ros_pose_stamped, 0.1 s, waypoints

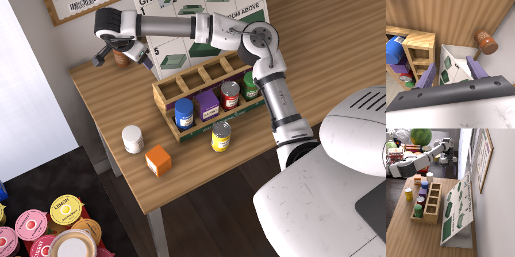R 826 102 998, 10 -32 -94, 96 29 0, 73. Base. Camera 71 437 2067, 39 -27 -88, -57 -82 0
pose: {position: {x: 0.8255, y: 0.1017, z: 0.9981}, orientation: {x: 0.585, y: 0.793, z: -0.100, w: 0.135}}
gripper: {position: 0.0733}
base: {forward: 0.0000, left: 0.0000, turn_left: 0.000}

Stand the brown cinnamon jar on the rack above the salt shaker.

pose: {position: {x: 0.8484, y: 0.1249, z: 0.9949}, orientation: {x: 0.489, y: 0.855, z: -0.086, w: 0.152}}
base: {forward: -0.0004, left: 0.0000, turn_left: 0.000}
